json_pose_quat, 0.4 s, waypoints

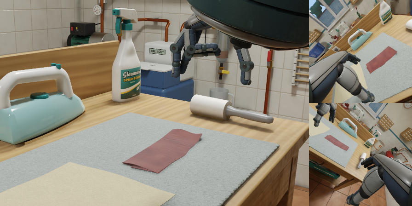R 432 0 1119, 0 0 -100, 88 48 0, 93, tips 15 -10 122, 21 103 119, 4 105 123, -13 105 119, -28 101 98. L 446 326 1073, -2 0 -100, -79 -62 1, 93, tips 15 11 122, 24 -103 119, 6 -105 123, -9 -31 78, -18 -32 70. Camera -117 665 1197, 89 -38 -26, -39 -92 2
{"right": {"position": [0.432, 0.000, 1.119], "rotation": [0.001, 0.510, 0.860, 0.000], "gripper": 0.093, "thumb": [0.015, -0.010, 0.122], "index": [0.021, 0.103, 0.119], "middle": [0.004, 0.105, 0.123], "ring": [-0.013, 0.105, 0.119], "little": [-0.028, 0.101, 0.098]}, "left": {"position": [0.446, 0.326, 1.073], "rotation": [0.004, 0.900, -0.437, -0.007], "gripper": 0.093, "thumb": [0.015, 0.011, 0.122], "index": [0.024, -0.103, 0.119], "middle": [0.006, -0.105, 0.123], "ring": [-0.009, -0.031, 0.078], "little": [-0.018, -0.032, 0.070]}}

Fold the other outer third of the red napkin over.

{"done": true}
